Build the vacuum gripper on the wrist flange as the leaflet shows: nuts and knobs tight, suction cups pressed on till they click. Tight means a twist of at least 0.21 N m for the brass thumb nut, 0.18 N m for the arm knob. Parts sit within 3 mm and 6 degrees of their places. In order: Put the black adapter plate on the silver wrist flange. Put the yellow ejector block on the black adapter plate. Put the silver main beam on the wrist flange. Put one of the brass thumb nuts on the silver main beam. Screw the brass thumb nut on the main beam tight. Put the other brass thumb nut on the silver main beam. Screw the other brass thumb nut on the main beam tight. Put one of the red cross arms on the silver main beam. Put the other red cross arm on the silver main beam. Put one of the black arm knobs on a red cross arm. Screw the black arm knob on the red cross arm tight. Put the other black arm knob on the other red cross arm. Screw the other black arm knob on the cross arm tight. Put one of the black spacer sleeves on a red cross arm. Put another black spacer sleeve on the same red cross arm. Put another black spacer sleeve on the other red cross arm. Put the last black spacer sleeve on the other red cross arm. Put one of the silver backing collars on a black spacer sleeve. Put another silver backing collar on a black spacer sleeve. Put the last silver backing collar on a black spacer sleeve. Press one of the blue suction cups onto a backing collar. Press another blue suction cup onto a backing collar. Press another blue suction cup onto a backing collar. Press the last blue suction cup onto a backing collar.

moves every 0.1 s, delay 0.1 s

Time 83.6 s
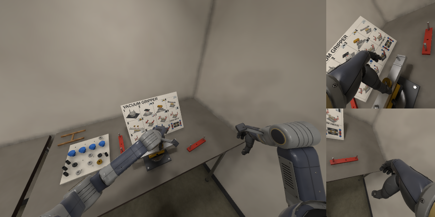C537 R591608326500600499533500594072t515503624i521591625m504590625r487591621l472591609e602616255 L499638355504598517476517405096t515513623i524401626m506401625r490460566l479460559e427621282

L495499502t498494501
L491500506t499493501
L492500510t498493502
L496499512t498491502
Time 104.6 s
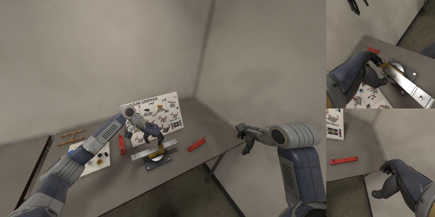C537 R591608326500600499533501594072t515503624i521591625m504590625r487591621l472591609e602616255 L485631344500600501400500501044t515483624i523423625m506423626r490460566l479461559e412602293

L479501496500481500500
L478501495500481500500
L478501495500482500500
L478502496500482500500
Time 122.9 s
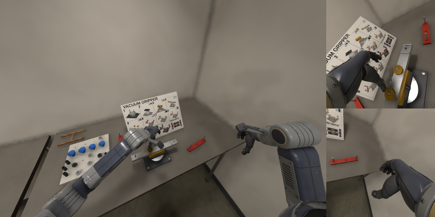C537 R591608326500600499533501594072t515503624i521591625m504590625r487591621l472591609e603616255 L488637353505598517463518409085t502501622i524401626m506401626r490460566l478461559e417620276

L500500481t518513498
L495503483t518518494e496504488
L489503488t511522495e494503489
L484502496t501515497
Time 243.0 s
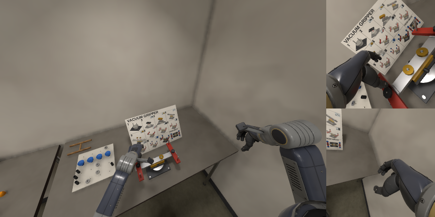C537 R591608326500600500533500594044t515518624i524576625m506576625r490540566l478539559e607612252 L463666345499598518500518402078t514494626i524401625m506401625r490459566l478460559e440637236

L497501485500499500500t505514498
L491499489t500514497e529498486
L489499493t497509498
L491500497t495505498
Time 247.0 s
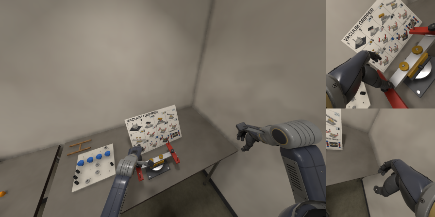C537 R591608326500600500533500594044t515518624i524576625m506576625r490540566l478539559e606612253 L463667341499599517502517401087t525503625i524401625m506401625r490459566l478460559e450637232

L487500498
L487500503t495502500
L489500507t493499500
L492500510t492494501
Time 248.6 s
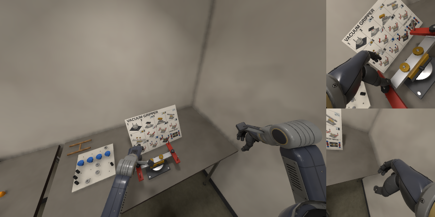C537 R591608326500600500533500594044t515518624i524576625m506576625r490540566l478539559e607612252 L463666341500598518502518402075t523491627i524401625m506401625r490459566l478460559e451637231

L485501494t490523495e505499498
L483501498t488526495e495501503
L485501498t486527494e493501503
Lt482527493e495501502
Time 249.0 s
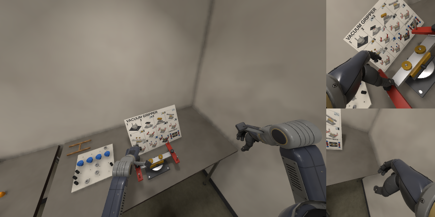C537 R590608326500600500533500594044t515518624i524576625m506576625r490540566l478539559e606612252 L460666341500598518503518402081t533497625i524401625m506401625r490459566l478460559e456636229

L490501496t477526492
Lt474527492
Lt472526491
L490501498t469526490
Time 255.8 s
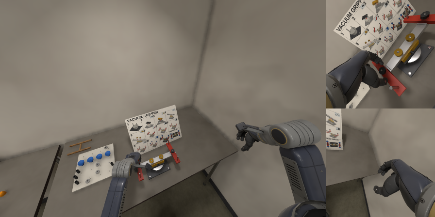C537 R591608327500600500533500594044t515518624i524576625m506576625r490540566l478539559e607612253 L461669330499600500502500400051t515483625i524425626m506408625r490459566l478460559e456636229

Lt500500499i500501500m500501500
Lt501488498i499506499m500507500r500500499l501500499
Lt502472493i499514497m500516499r500500497l501500498
Lt504460485i498521494m500523496l501500497
Lt504468486i498518494m500520496r500500497
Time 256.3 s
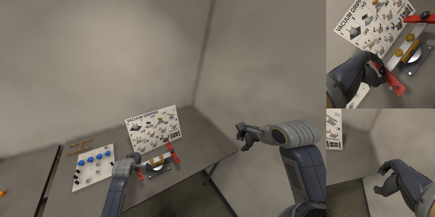C537 R591608327500600500533500594044t515518624i524576625m506576625r490540566l478539559e607612253 L461670330499600500502500400031t516471622i523434624m506415625r490459564l479460558e456636229

Lt503474490i498516496m500510498r500500497l501500498
Lt502483495i498513497m500499501l500500498
Lt502491498i499509498m500493502r500500497l500500498
Lt501498500i500505499m500490502l500500498
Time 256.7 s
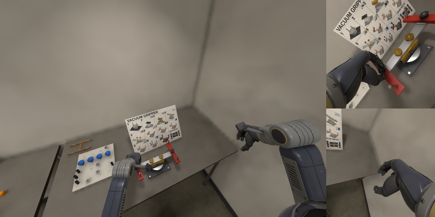C537 R591608327500600500533500594044t515518624i524576625m506576625r490540566l478539559e607612253 L461670330499600500502500400018t515467622i523435625m506432622r490459561l479460555e456636229

L498498501t501506501i500501500m500489502r500499497l500499498
L498495500
L499492500m500496501r500499501l500500501
L499490499t499500500m500499500r500500503l501501503
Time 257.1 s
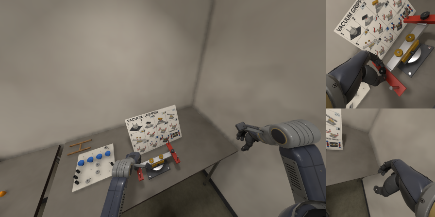C537 R591608327500600500533500594044t515518624i524576625m506576625r490540566l478539559e607612253 L461669331499600500502500400030t516472624i524435625m506420625r490459558l478459552e455636229

L499490498t499506500i500491500m500508500r500501504l500501503
L500491498
L499493499i500493500r500500502l500500502
Lr500500502
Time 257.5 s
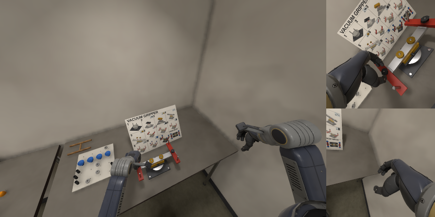C537 R591608327500600500533500594044t515518624i524576625m506576625r490540566l478539559e607612253 L461665331499600500502500400035t515477624i524429625m506425625r490460562l478460555e452637231

Lr500500502l500500502
Lr500500502
Lr500500502l500500502
L499504498r500500502
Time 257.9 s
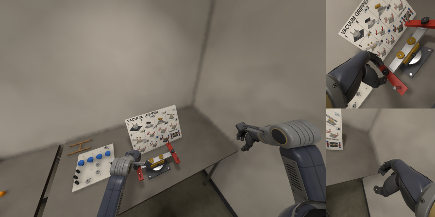C537 R591608327500600500533500594044t515518624i524576625m506576625r490540566l478539559e607612253 L461664331499600500502500400037t515479624i523427625m506427625r490459564l478461558e451637231

L499511498l501500501
L500513499e513498495
L500510499
L499506499
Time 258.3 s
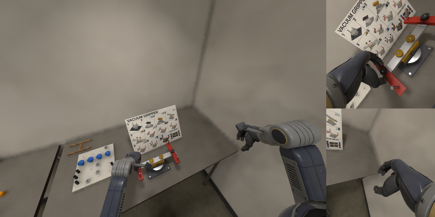C537 R591608327500600500533500594044t515518624i524576625m506576625r490540566l478539559e607612253 L461668330499600500502500400037t515479624i523427625m506427625r490460566l479461559e455636230

hold
hold
Li500501500m500501500
Lt500492500i500509500m500509500
Lt500490500i500511500m500511500
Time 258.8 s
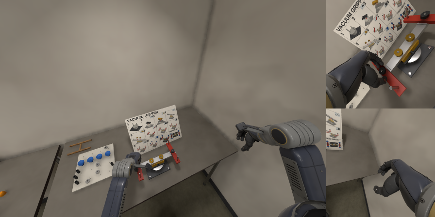C537 R591608327500600500533500594044t515518624i524576625m506576625r490540566l478539559e607612253 L461669331499600500502500400036t515479624i523428625m506428625r490459566l479461559e456636229

Lt500490500i500511500m500510500
Lt500498500i500505500m500505500
Lt501493498i499504498m500504498r500500499
Lt503476491i498511495m499511494r500500497l500500498
Lt505463482i497518492m499517490
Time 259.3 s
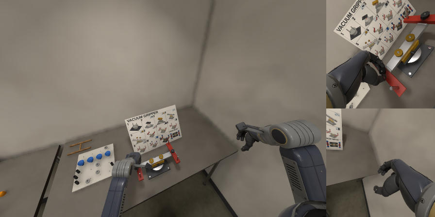C537 R591608327500600500533500594044t515518624i524576625m506576625r490540566l478539559e607612253 L461669331499600500502500400019t515471624i524437626m506437625r490459566l479461559e456636229

Lt505462481i497519492m499517491r500500497l501500497
Li497520492m500518491r500500497
Lm500518492r500500497l501499498
L499499500500512500500r500500497l500500498
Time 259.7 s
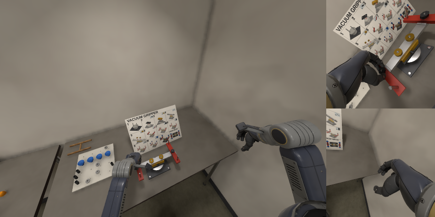C537 R591608327500600500533500594044t515518624i524576625m506576625r490540566l478539559e607612253 L461670330499600500502500400015t515468623i524438625m505439624r490460562l479460556e457636229

L499499500500528500500t504464482r500500497l500500498
L499499499500537500500t503465483i496519493m501516492l500500498
L500499499500540499500t500467484i496519493m501513493r500499498l500499498
L501499499500540499500t496468485m501512494l500499498
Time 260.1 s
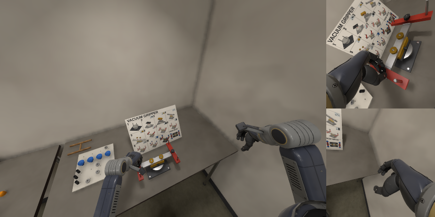C537 R591608327500600500533500594044t515518624i524576625m506576625r490540566l478539559e607612253 L461670331499600500468499405014t521468623i524437625m505441624r490460559l479460553e450637232

L502499498500540499500t492470486m500510495r499499498e449496526
L501499497500540500500t489471487i498519493r499499499l500499499
L500499496500539500500t488471487m501509496
L500499497499540499500t486473488r500498499
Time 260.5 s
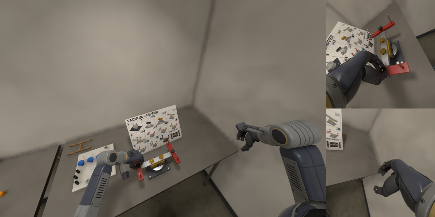C537 R591608326500600500533500594044t515518624i524576625m506576625r490540566l478539559e607612252 L461669330499600501420500439013t526467623i523436625m505442623r490458557l478459551e430636243

L500499496499540499500t485473488m501509496
L500499496500540500500t484474488i498519493m500508496
L501500495499540500500t487476489i497519493m500506497
L501500495499529500500t486477490
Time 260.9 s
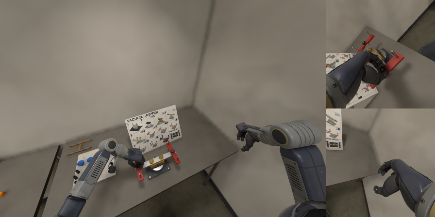C537 R591608326500600500533500594044t515518624i524576625m506576625r490540566l478539559e607612251 L461669330499600501400500493013t522467623i524434626m505444623r490457556l478458551e415628258

L501500495499513500500t485477490i498517494m501503498
Lt496481492m501501499
Lt505487496i497523492m501502500
Lt506490497i497521493
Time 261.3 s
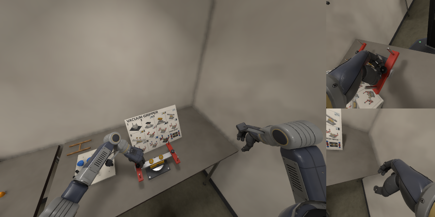C537 R591608326500600500533500594044t515518624i524576625m506576625r490540566l478539559e606612251 L461669331500600501402500518002t505459619i524435625m505447622r490457556l478458551e412623266

L498499493t502495499i498509498m500501500
Lt499499499i499498500m500498499
Lt499500499i500497500m500497500
Lt499502499i500497499m500496499
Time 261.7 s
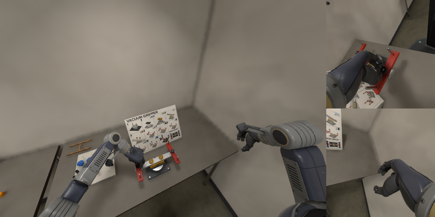C537 R591608326500600500533500594044t515518624i524576625m506576625r490540566l478539559e606612251 L461669331500600501402500519004t505461620i524435626m505448623r490457556l478458551e412623266

Lt500504500i500497499m500495500
Lt503512502i500492499m500484501r500501502l500501501
Lt507513504i500492500m501480503r500500504l500501503
Lt508512503i500495500m501478503r500501504l501503504
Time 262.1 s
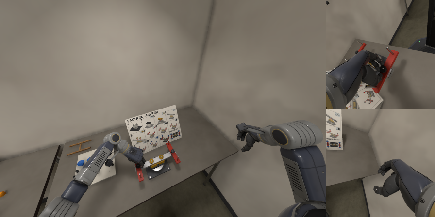C537 R591608326500600500533500594044t515518624i524576625m506576625r490540566l478539559e607612251 L460669331500600501402500519015t505466620i524429625m505443622r490457556l478459551e413623266

Lt506507502i500501500m502487502r500503504l501501505
Li500503500m501500501r500503504
Lt502502501m500505500r500502504l500500503
Lr500500502
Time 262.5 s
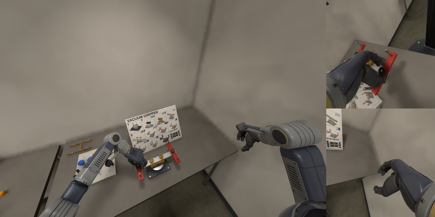C537 R591608326500600500533500594044t515518624i524576625m506576625r490540566l478539559e607612253 L461669330500600500402500519039t513478624i524426625m507422625r490460562l479460557e413624268

L500500499500488500500m500502500r500500502l500500502e500505488
L500500498500472500500
L500499497501463500500r500499501
L500498497501461500500r500499501
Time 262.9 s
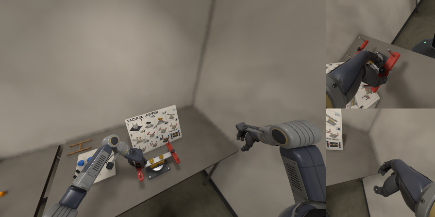C537 R591608326500600500533500594044t515518624i524576625m506576625r490540566l478539559e607612252 L461670330500600500400500499037t514479624i524427625m506427625r490461565l478461559e414626261

L500499499500461500500
L500500500500462500500
L500499500500474500500
L500499499500489500500
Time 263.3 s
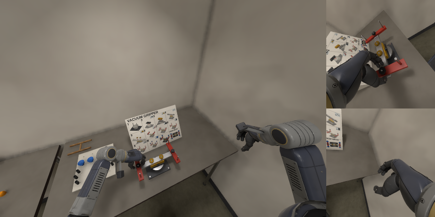C537 R591608327500600500533500594044t515518624i524576625m506576625r490540566l478539559e607612253 L461669330500600500418500443037t514479624i524427625m507427625r490460566l478461560e428635245

L499500499
hold
hold
hold
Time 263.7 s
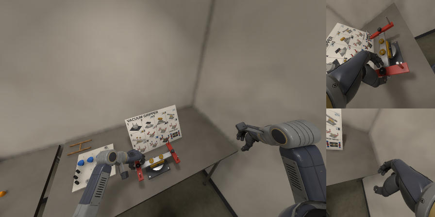C537 R591608327500600500533500594044t515518624i524576625m506576625r490540566l478539559e607612253 L461669330500600500424500435037t515479624i524427625m507427625r490460566l478461560e431636242

hold
L501500498
hold
hold
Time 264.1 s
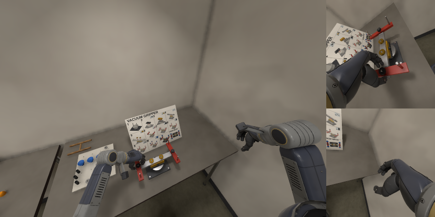C537 R591608327500600500533500594044t515518624i524576625m506576625r490540566l478539559e607612253 L461669330500600500423500436037t515479624i524427625m507427625r490460566l478461560e431636242

Lt500498500i500501500m500502500
Lt500490500i500509500m500510500
Lt500488500i500511500m500512500
Lt500492500m500504500
Lt502489497i499503499m499503498r500500499l501500499
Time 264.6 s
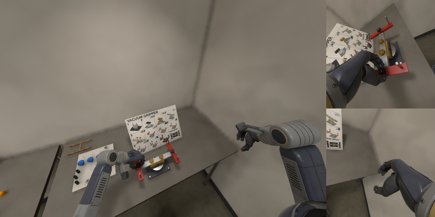C537 R591608327500600500533500594044t515518624i524576625m506576625r490540566l478539559e607612253 L461669330500600500423500436022t514472625i524434625m507436625r490460566l478461560e431636242

Lt503474489i498509496m499511494r500500497l500500497
Lt505465483i497514494m499516492l501500497
Lt505464482i497517494m499516492r500500497
L501499500501501500500i497517493r500500497l501499498
